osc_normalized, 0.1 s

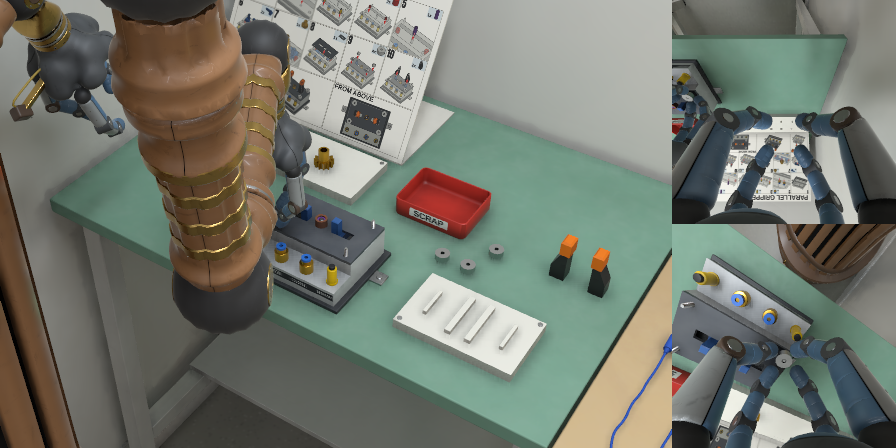R 475 73 84, 0 0 -100, 7 100 0, 31, tips 0 -25 179, 25 0 179, 0 25 179, -25 0 178. L 380 304 221, 46 6 -88, -72 61 -33, 50, tips 0 35 179, 35 0 179, 0 -35 179, -34 0 179. Base. Camera -348 -800 1102, 56 50 -66, 67 -74 0

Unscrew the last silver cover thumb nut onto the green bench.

[0.004, -0.003, 0.003, 0.002, -0.004, -0.296, 0.69, 0.000, 0.000, 0.000, 0.000, 0.000, 0.000, 0.000, 0.000, 0.000, 0.000, 0.000, 0.000, 0.000, 0.000, 0.000, 0.000, 0.000, 0.000, 0.50, 0.000, 0.000, 0.000, 0.000, 0.000, 0.000, 0.000, 0.000, 0.000, 0.000, 0.000, 0.000, 0.000, 0.000, 0.000]
